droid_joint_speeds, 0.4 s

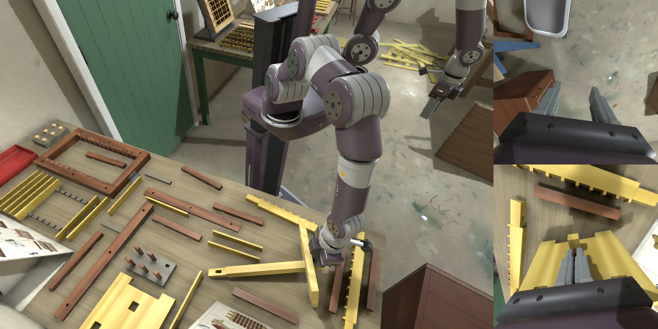R joints 23 42 35 86 -9 17 114, 401 -348 108, -3 -4 -100, 78 -62 0, 7. L joints 28 4 37 109 0 29 -28, 333 333 274, 0 0 -100, 1 100 0, 54. Torso joints 839. Base. Camera 471 -698 845, -49 44 -75, 65 76 2

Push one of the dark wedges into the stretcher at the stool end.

[0.00, -0.04, 0.00, 0.03, 0.00, 0.01, -0.01, 1.00, 0.01, -0.01, 0.00, 0.01, 0.00, 0.00, -0.01, 0.42, 0.000, 0.000, 0.000, 0.000]
